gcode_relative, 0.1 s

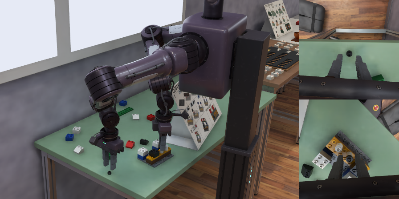R 195 72 65, 0 0 -100, -56 83 0, 25. L 329 272 42, 0 0 -100, 97 -26 0, 29. Base. Camera -377 1435 917, 39 -83 -40, -90 -44 4

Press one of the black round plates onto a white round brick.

T1 G91 G1 X0.0 Y-0.1 Z0.7
